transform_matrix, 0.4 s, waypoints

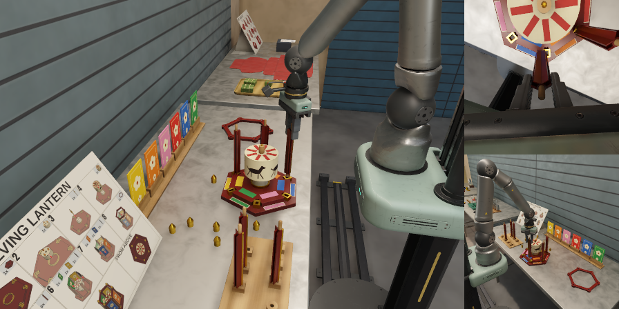R 340 -32 1021, 0 0 -100, 52 -85 0, 26. Base. Camera 322 930 1514, 18 -84 -52, -98 -21 0
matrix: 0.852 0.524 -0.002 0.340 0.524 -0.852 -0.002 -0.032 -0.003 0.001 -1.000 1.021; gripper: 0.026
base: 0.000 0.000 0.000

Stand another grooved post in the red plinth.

matrix: 0.844 0.537 0.006 0.341 0.537 -0.844 -0.005 -0.045 0.002 0.007 -1.000 1.018; gripper: 0.000
